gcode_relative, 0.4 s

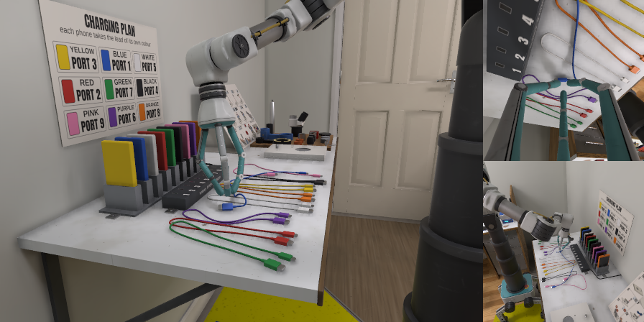R 452 -65 47, -18 15 -97, -98 6 19, 17, tips 0 -13 200, 13 8 200, -13 8 200. Base. Camera 214 562 286, 30 -92 -25, -95 -30 -2

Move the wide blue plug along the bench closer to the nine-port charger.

G91 G1 X-5.5 Y0.0 Z-1.0 A-4.3 B-7.4 C14.4 S16.9
